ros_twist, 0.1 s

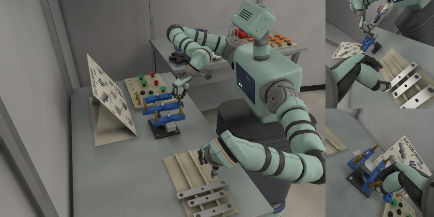R 428 1 136, 3 -2 -100, 99 12 3, 6, tips 11 29 104, 18 48 105, 3 48 106. L 439 421 143, 0 0 -100, -13 99 0, 44, tips 13 -11 105, 17 -67 106, 3 -68 105. Base. Camera 656 911 750, -13 -80 -58, -98 18 -3

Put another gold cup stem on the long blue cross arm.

right_twist: {linear: {x: 0.005, y: -0.003, z: -0.010}, angular: {x: 0.08, y: -0.01, z: 0.00}}
right_gripper: {position: 0.000}
right_thumb: {thumb_x: 0.000, thumb_y: 0.000, thumb_z: 0.000}
right_index: {index_x: 0.000, index_y: 0.000, index_z: 0.000}
right_middle: {middle_x: 0.000, middle_y: 0.000, middle_z: 0.000}
left_twist: {linear: {x: 0.000, y: 0.000, z: 0.000}, angular: {x: 0.00, y: 0.00, z: 0.00}}
left_gripper: {position: 0.044}
left_thumb: {thumb_x: 0.000, thumb_y: 0.000, thumb_z: 0.000}
left_index: {index_x: 0.000, index_y: 0.000, index_z: 0.000}
left_middle: {middle_x: 0.000, middle_y: 0.000, middle_z: 0.000}
cmd_vel: {linear: {x: 0.000, y: 0.000}, angular: {z: 0.00}}
